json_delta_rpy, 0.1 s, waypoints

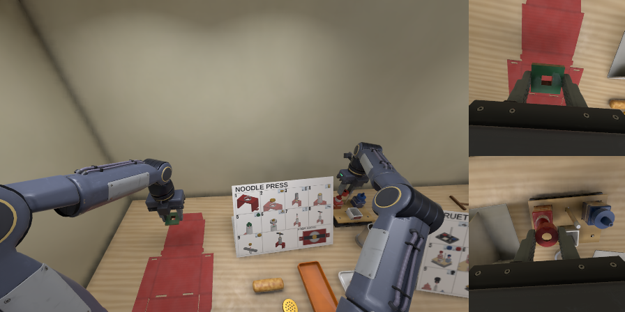R 579 -518 149, 0 0 -100, 5 -100 0, 34. L 421 218 199, 0 0 -100, 9 -100 0, 47. Base. Camera 60 -2 744, 80 -1 -60, -1 -100 0

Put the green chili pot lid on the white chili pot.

{"right": {"position": {"x": 2.2, "y": 8.0, "z": -19.6}, "rotation": {"roll": -0.2, "pitch": -0.1, "yaw": 0.0}, "grip": 0.00}, "left": {"position": {"x": 0.0, "y": 0.8, "z": -0.1}, "grip": 0.34}, "base": {"forward": 0.7, "left": 0.0, "turn_left": 0.0}}
